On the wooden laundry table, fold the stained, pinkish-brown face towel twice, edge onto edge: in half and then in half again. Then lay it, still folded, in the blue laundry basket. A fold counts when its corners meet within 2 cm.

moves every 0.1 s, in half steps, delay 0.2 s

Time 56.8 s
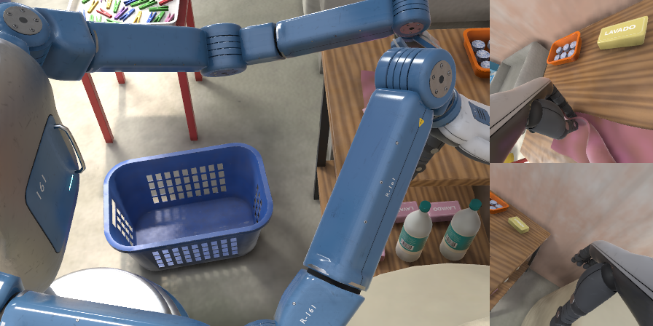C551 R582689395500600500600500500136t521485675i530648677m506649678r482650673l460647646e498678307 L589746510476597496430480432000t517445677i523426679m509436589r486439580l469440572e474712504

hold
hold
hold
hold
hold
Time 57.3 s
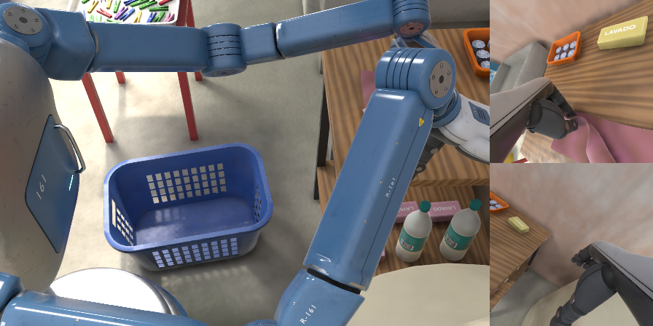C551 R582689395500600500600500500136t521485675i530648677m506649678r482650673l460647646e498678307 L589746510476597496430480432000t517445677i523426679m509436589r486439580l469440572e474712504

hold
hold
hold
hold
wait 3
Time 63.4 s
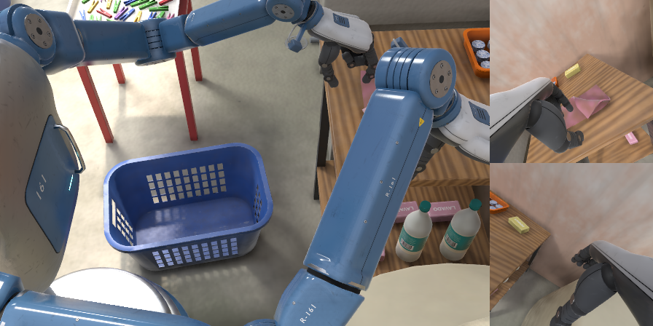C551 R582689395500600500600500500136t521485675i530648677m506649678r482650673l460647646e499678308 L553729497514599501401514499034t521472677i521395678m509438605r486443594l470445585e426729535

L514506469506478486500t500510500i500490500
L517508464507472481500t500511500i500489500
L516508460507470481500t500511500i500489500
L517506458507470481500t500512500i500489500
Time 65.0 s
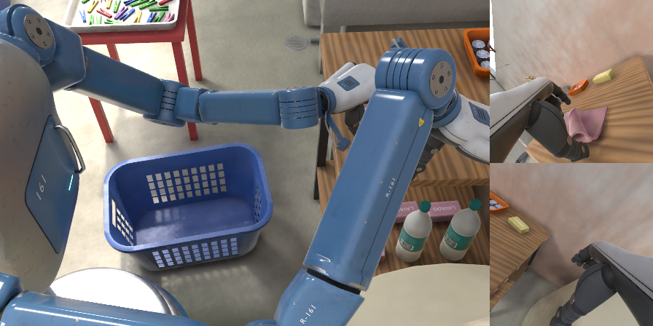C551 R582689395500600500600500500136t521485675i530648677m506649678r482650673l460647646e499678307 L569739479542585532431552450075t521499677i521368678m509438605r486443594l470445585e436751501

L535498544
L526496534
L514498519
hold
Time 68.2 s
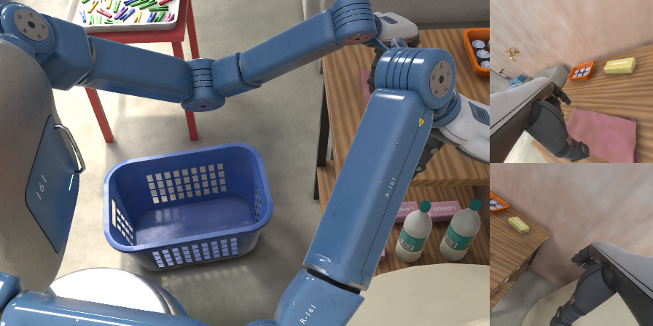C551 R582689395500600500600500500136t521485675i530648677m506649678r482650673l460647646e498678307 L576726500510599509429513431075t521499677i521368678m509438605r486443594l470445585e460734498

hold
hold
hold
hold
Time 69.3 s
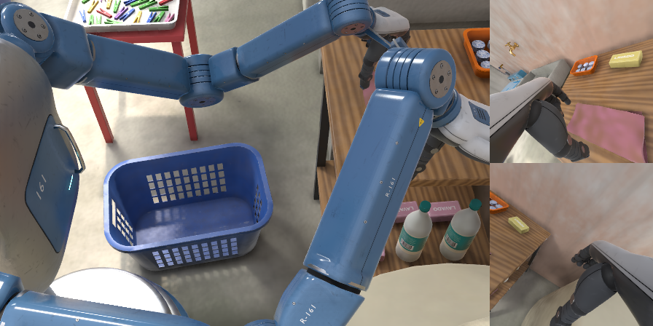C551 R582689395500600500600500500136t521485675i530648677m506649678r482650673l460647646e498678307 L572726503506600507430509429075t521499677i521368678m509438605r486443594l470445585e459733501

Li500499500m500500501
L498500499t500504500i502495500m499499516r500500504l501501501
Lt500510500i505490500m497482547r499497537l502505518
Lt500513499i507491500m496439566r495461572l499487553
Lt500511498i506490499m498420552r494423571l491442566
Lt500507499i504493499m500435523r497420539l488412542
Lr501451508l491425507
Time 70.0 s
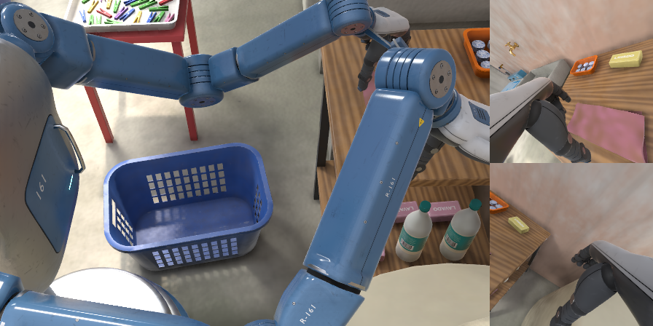C551 R582689395500600500600500500136t521485675i530648677m506649678r482650673l460647646e498678307 L572726503506600507430509429099t521509677i526358678m506419655r485439635l472449608e459733501

Lm500488500r502479498l499468494
Lr501488498l500487494
Lt500499501i500501501m500501500r500498499l500502501
L503504495498494501500t500496501i500504501m500507499r500505499l500507503
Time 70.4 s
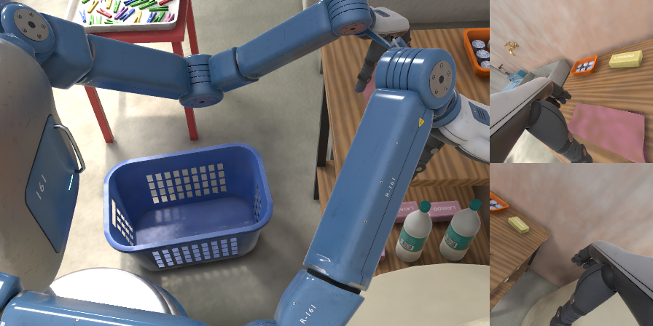C551 R582689395500600500600500500136t521485675i530648677m506649678r482650673l460647646e498678307 L572726503506600507430509429136t521516675i530351677m506354678r482359674l460361650e459733501

L508510492498488501500t500492502i500507501m500510500r500510500l501510505
L515518486499480502500t500490501i500509501m500511500r500510500l500508503
L522522482499474502500t500489501i500510500m500511500r500510500l500501501
L526526480497468503500t500491500i500510500m500511500r500505500l500501501
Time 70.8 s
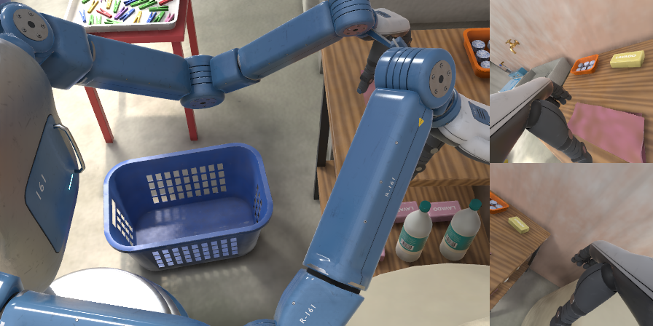C551 R582689395500600500600500500136t521485675i530648677m506649678r482650673l460647646e498678307 L573727503505600506433508427134t521513676i530356678m506358678r482360672l461365652e460733500

L527530478497466503500i500510500m500505500r500505500
L526530480497464503500t500497498i500504500m500504500r500504500
L522532482499464502500i500503500
L517544485498474501500t500496500
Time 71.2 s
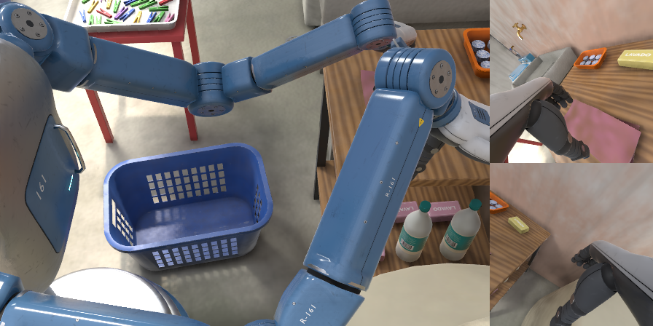C551 R582689395500600500600500500136t521485675i530648677m506649678r482650673l460647646e498678307 L578732499502600504450504414108t521500677i530370678m506371678r482369673l461370654e467731491

L513560488500488500500
L507560494502496499500t500491501i500504500m500503500
L503548497t500498500i500501500m500501500
L499528498t500496500i500501500m500501500
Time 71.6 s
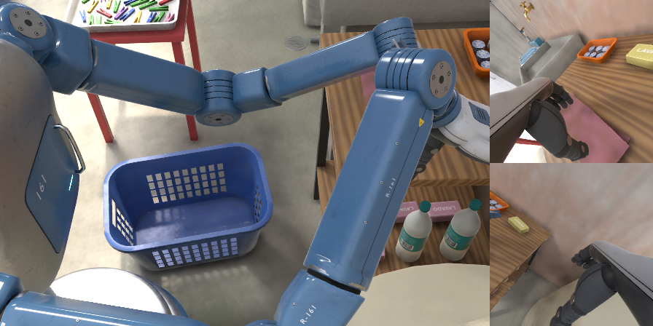C551 R582689395500600500600500500136t521485675i530648677m506649678r482650673l460647646e498678307 L582741497500600501466501406103t521496677i530372678m506373678r482372673l461370654e471730482

L498512499t500502500i500498500m500499500l500501501
Lt500502500m500499500
Lt500503500l500500501
hold
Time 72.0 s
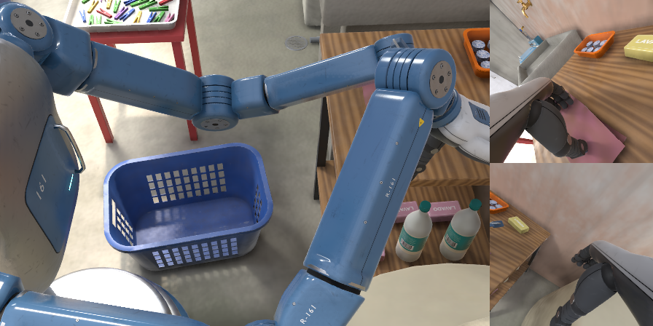C551 R582689395500600500600500500136t521485675i530648677m506649678r482650673l460647646e498678307 L583748496500600502467502406097t521492677i530374678m506374678r482372673l461370654e470733481

hold
L498502499
L498504499t501502499
Li500499499
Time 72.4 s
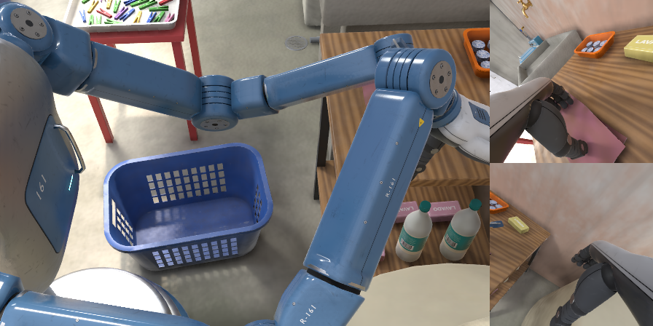C551 R582689395500600500600500500136t521485675i530648677m506649678r482650673l460647646e498678307 L583748496500600502467502406099t521494677i530373678m506373678r482372673l461371654e469733481

L498504499500502500500
L494504500500510500500
L489504499500520500500m499499500
L485504500500530500500
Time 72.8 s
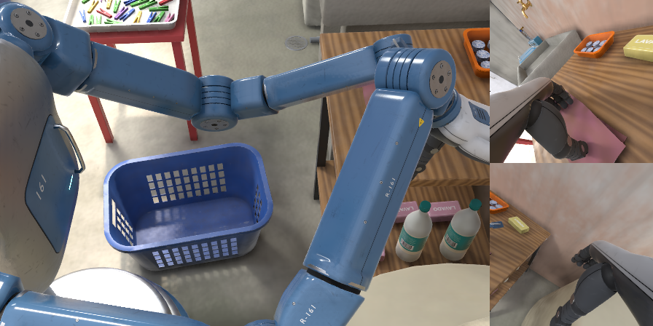C551 R582689395500600500600500500136t521485675i530648677m506649678r482650673l460647646e498678307 L583748496500600502466502406101t522495676i530373677m506373678r482372673l461371654e469733481

L483506498498536501500
L481506499498540501500t498500501i500501501m500499501
L481506499498540501500
L481504499498540499500m501500501
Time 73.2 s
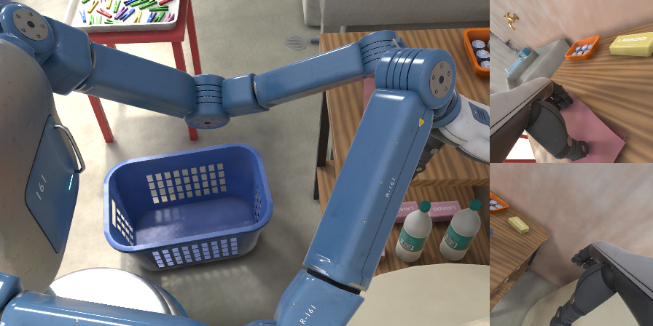C551 R582689395500600500600500500136t521485675i530648677m506649678r482650673l460647646e498678307 L580748496500600502447502415102t523495676i530372677m505373678r482372673l461371654e464736486

L481506499498540499500t498499500
L481508499498540501500t499498500m501501500r500503500l500501500
L481506499498540501500t499493500i500504500m500502499r500505500l500503501
L481506499498540501500t499489500i500506500m500504499
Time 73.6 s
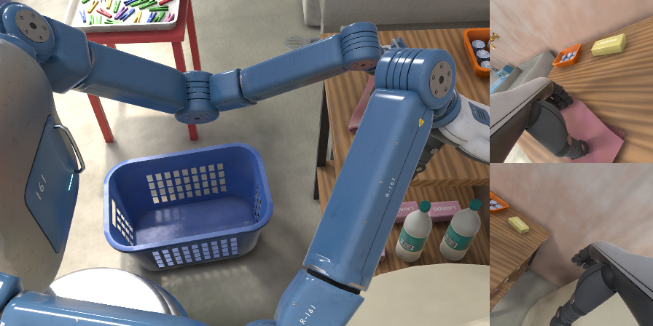C551 R582689395500600500600500500136t521485675i530648677m506649678r482650673l460647646e498678307 L577748496501600502425502433101t522494677i530372678m505372678r482372673l461371654e457740494

L481506497498540501500i500506500r500504500l499500499
L481506499498540501500t499495500i500505500m500504500r500504500l499502499
L481506499498540499500i500505500m500504501r500506500l499504499
L481506499498540499500m500504501r500506500l499504499
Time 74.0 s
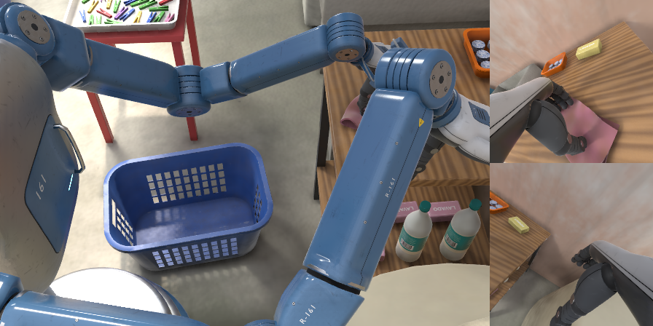C551 R582689395500600500600500500136t521485675i530648677m506649678r482650673l460647646e498678307 L574748495501600502410502456087t523484677i530376678m505376677r482378673l462378656e451741501

L481508497498540501500r500505500
L481506499498540501500i500503500m501503500r500503500l500502500
L481506499498540501500r500502500l500502500
L479506500498540501500r500502500
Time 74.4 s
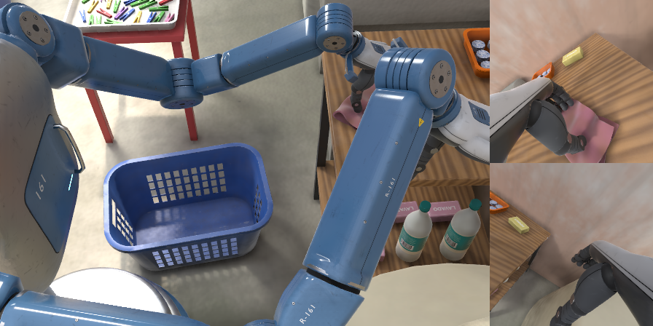C551 R582689395500600500600500500136t521485675i530648677m506649678r482650673l460647646e498678307 L571748495502600502401502483082t523483677i529380678m505380678r483385673l460381655e445741508

L481508497496540501500m500502500l500502500
L481508499496540501500r500502500
L481506499498538501500i500502500
L483506498498534501500
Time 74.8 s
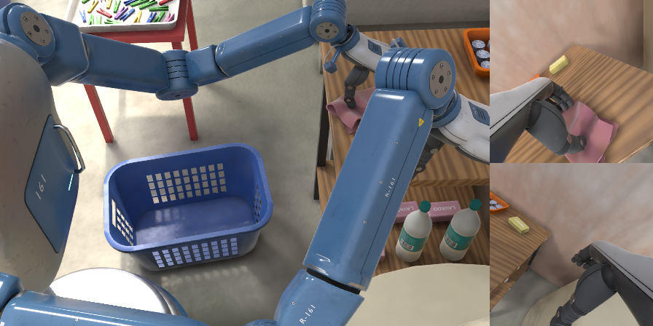C551 R582689395500600500600500500136t521485675i530648677m506649678r482650673l460647646e498678307 L568748494502600501401502511080t523483677i529381678m505382678r483387673l461384655e441739514

L485506498498528501500
L489506499498518501500m500501500r500501500l500501500
hold
hold
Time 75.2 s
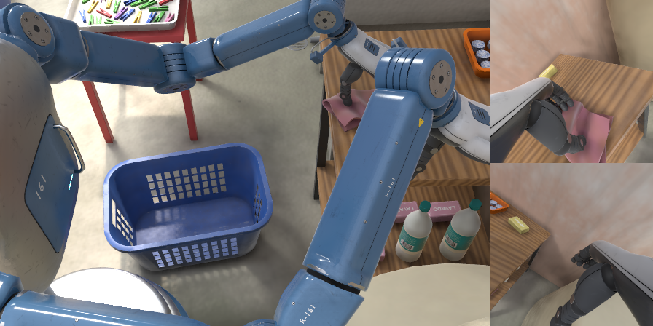C551 R582689395500600500600500500136t521485675i530648677m506649678r482650673l460647646e498678307 L565748494502600500405502532079t523482677i529382678m505383678r483388673l461385655e440737518

hold
Lt499503500i501500500m500499500r500498500l500499500
Lt499509500i500494500m500493500r500490501l500492500
Lt499515500i500487500m500486500r500481500l500482498
Lt499516500i500486500m500485501r500481500l500482496
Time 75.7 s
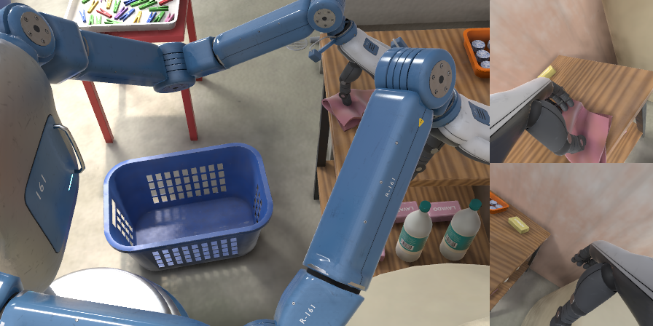C551 R582689395500600500600500500136t521485675i530648677m506649678r482650673l460647646e498678307 L565748494502600500406502534079t522483677i530382678m505383678r483387673l460385655e439737519

Lt499514499i500488499m501487500
Lt499511499i500493500m501491500
Lt500510499i500495500
hold
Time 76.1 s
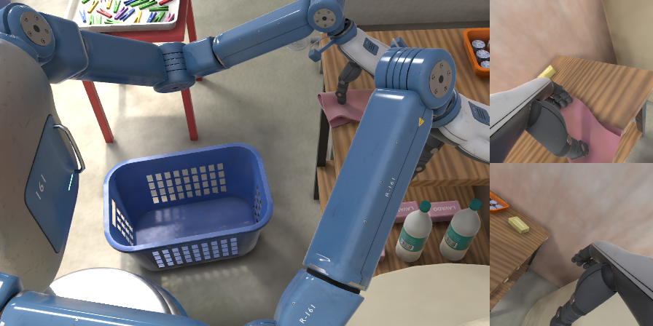C551 R582689395500600500600500500136t521485675i530648677m506649678r482650673l460647646e498678307 L565748494502600500406502534108t521497677i530367678m506368678r482367673l461370654e439737519

Li500499500m500495500
Li501500500
Lt501499500i500501500m500500501r500502500l499497499
Lt501494501i500503501m500502501r500504500l499499500
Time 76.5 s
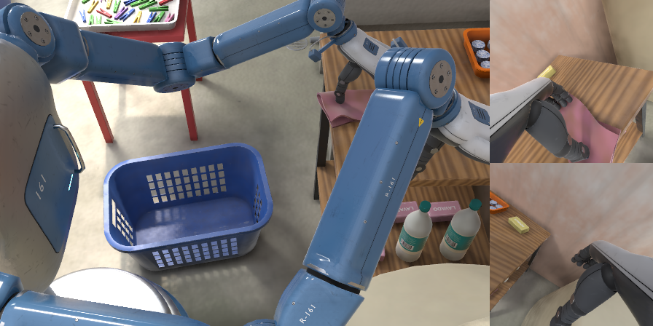C551 R582689395500600500600500500136t521485675i530648677m506649678r482650673l460647646e498678307 L565748494502600500406502534114t521501677i530364678m506367678r482367673l461370654e439737519

Lt501489501i500505501m500503500
Lr500503500
Lt500493500
L499504498t500496500m500502500r500502500l500501500
Lt500499500i500502500r500502500l500502501
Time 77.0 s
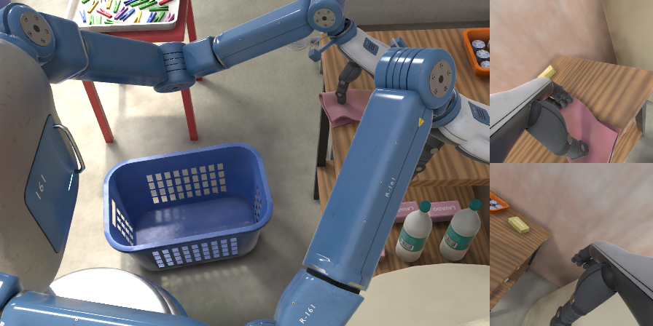C551 R582689395500600500600500500136t521485675i530648677m506649678r482650673l460647646e498678307 L565748494502600500406502534105t521495677i530367679m506369678r483370673l460369654e439737519

L498506499r500502500
Lt500501499i500501499r500502500
Li500500499
Lr500502500l501501500
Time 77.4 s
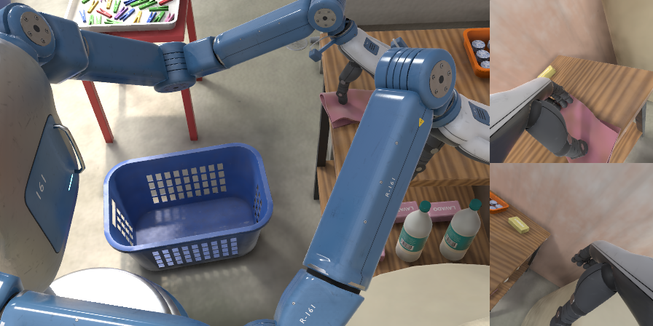C551 R582689395500600500600500500136t521485675i530648677m506649678r482650673l460647646e498678307 L565748494502600500406502534103t521494677i530368679m506370678r483373673l460370654e439737519

Li500502500m500503500r500503500l501503501
Lt500499500m500504500
Lt500501500m500502500r500501500l500501500
Lt500505501i500497501m500496501r500493500l499494498
Lt500511500i500492500m500490500r500486500l499488495
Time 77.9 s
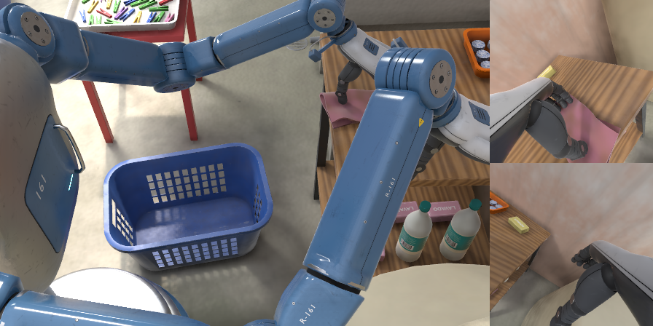C551 R582689395500600500600500500136t521485675i530648677m506649678r482650673l460647646e498678307 L565748494502600500406502534102t521494676i530369678m506372677r483376673l461373655e439737519

Lt500512500i500492500m500488500r500485500l499486494
Lt501511500i500493500m500489500l500490496
Lt501510499i500495499m499491500
Lm499491500
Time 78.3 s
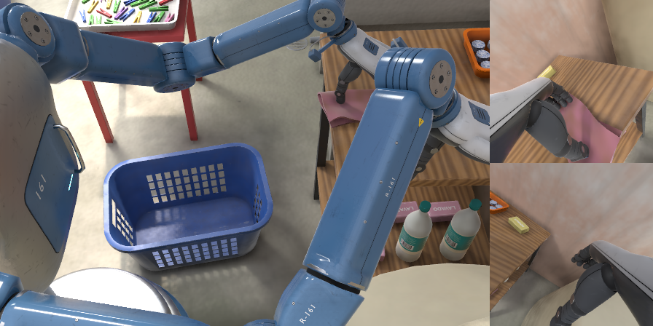C551 R582689395500600500600500500136t521485675i530648677m506649678r482650673l460647646e498678307 L565748494502600500406502534115t521500677i530363678m506366678r483363673l461367653e439737519

Lt501506499m499491500
Lt501505499m499491500l499498499
Li500501500
Lt501503499i500502501m500491499
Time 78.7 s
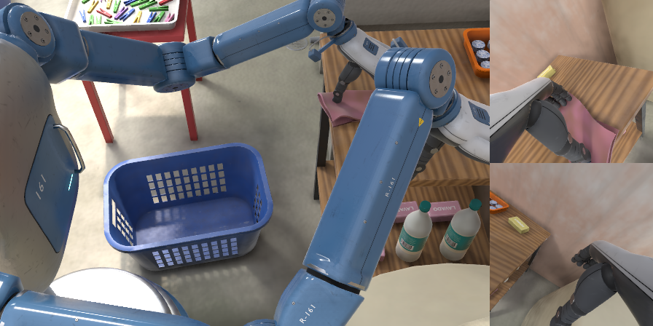C551 R582689395500600500600500500136t521485675i530648677m506649678r482650673l460647646e498678307 L565748494502600500406502534127t521509677i530358677m506362678r483360673l461362650e439737519

Lt501502499
hold
Lt501501500i500501500
Lt500495501i500501500m500501500r500502500l500499500
Lt500491502i500503501m500504501r500504500l500501500
